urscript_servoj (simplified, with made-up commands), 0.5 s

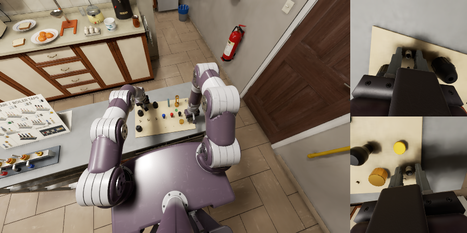R joints 10 49 44 82 0 5 -9, 390 -245 848, 0 0 -100, 0 -100 0, 29. L joints -14 82 13 46 -5 30 18, 596 64 848, 17 0 -99, 0 -100 0, 29. Torso joints 858. Base. Camera 6 -18 1714, 44 -13 -89, -27 -96 0
right: servoj([0.1667, 0.8622, 0.7722, 1.4276, 0.0003, 0.0807, -0.1656])
right: rq_move(176)
left: servoj([-0.2467, 1.4232, 0.2241, 0.8114, -0.0852, 0.5156, 0.3151])
left: rq_move(176)
set_torso([0.858])
set_base([0.000, 0.000, 0.0000])

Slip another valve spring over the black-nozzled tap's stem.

right: servoj([0.1681, 0.8653, 0.7721, 1.4254, 0.0023, 0.0803, -0.1690])
right: rq_move(184)
left: servoj([-0.2469, 1.4285, 0.2215, 0.8059, -0.0856, 0.5173, 0.3156])
left: rq_move(184)
